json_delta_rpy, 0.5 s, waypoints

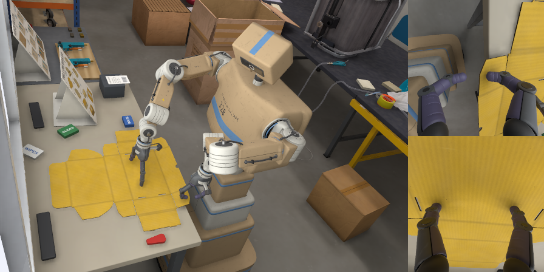R 455 -46 815, 10 0 -100, 0 100 0, 126, tips 0 -76 146, 0 75 146. L 285 154 811, 19 -1 -98, 98 -6 19, 33, tips 0 26 130, 0 -24 130. Base. Camera 862 961 1942, -44 -64 -62, -89 41 21

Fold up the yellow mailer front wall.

{"right": {"position": {"x": -3.2, "y": -0.4, "z": -16.4}, "rotation": {"roll": 0.2, "pitch": 0.6, "yaw": 0.9}, "grip": 0.94, "thumb": {"thumb_x": 0.0, "thumb_y": 17.0, "thumb_z": 5.0}, "index": {"index_x": 0.0, "index_y": -17.6, "index_z": 5.4}}, "left": {"position": {"x": 29.7, "y": -19.2, "z": 15.0}, "rotation": {"roll": 0.0, "pitch": 0.1, "yaw": 0.0}, "grip": 0.25, "thumb": {"thumb_x": 0.0, "thumb_y": -1.2, "thumb_z": 0.8}, "index": {"index_x": 0.0, "index_y": -0.1, "index_z": -0.1}}, "base": {"forward": 0.4, "left": 0.4, "turn_left": 0.0}}
